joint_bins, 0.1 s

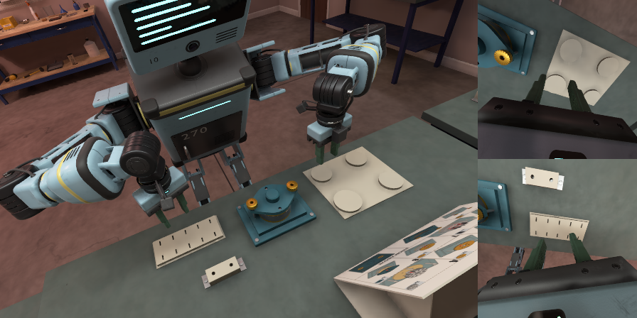R joints 126 45 -80 118 -79 101 53, 433 -186 163, 0 0 -100, 36 -93 0, 46. L joints 140 57 -100 119 104 -92 70, 435 261 149, 0 1 -100, -16 99 1, 44. Torso joints 383. Base. Camera 883 -104 676, -72 18 -67, 37 91 -16

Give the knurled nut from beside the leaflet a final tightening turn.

128 128 128 128 128 128 128 107 126 118 130 126 128 130 136 102 128 128 128 128
